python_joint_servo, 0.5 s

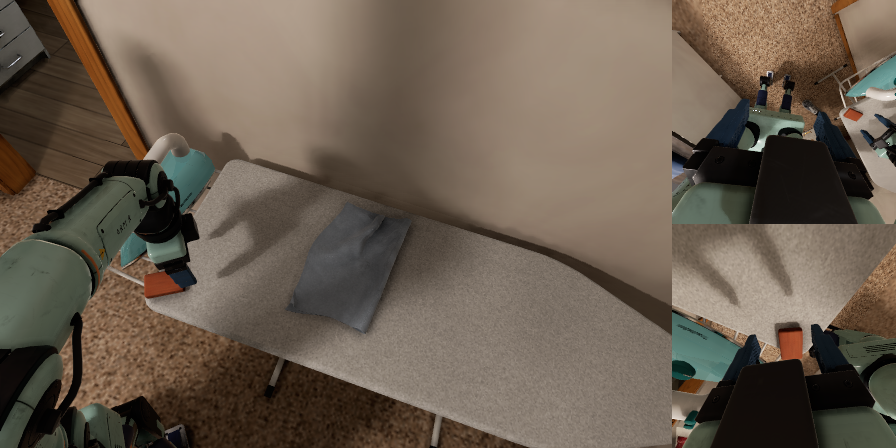R joints 6 -17 -24 122 -24 58 74, 164 -406 948, 0 -1 -100, -99 11 0, 74. L joints -55 23 -9 58 -17 107 41, 296 -21 1184, 0 0 -100, 0 -100 0, 94. Torso joints 280. Camera -203 -475 1596, 43 -28 -86, -45 -89 7
right.servo_j([0.111, -0.298, -0.418, 2.124, -0.410, 1.008, 1.299])
right.gripper.move(0.074)
left.servo_j([-0.951, 0.406, -0.155, 1.016, -0.296, 1.863, 0.713])
left.gripper.move(0.094)
torso.move(0.280)

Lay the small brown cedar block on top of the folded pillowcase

right.servo_j([0.115, -0.336, -0.274, 2.226, -0.421, 1.003, 1.530])
left.servo_j([-0.952, 0.405, -0.155, 1.017, -0.296, 1.862, 0.713])
